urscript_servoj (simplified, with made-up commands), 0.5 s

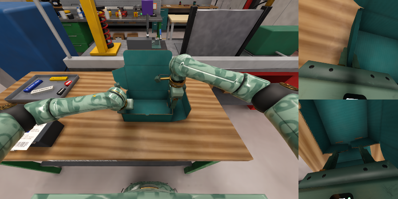R joints 84 28 -79 94 116 -116 12, 502 -120 88, 1 0 -100, 100 1 1, 64. L joints 72 37 -84 113 69 -99 108, 505 134 30, 49 1 -87, -1 -100 -1, 9. Torso joints 322. Base. Head 0 48. Camera 148 1 496, 67 0 -75, 0 -100 0
right: servoj([1.4579, 0.4964, -1.3788, 1.6349, 2.0315, -2.0308, 0.2070])
right: rq_move(107)
left: servoj([1.2546, 0.6412, -1.4746, 1.9796, 1.2095, -1.7339, 1.8865])
left: rq_move(235)
set_torso([0.322])
set_base([0.000, 0.000, 0.0000])
set_head([0.0008, 0.8432])

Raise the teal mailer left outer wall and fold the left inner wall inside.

right: servoj([1.4489, 0.4913, -1.3795, 1.6213, 2.0266, -2.0269, 0.1967])
right: rq_move(106)
left: servoj([1.2351, 0.6233, -1.4936, 1.9569, 1.1615, -1.7331, 1.8951])
left: rq_move(233)
set_torso([0.321])
set_base([0.000, 0.000, -0.0003])
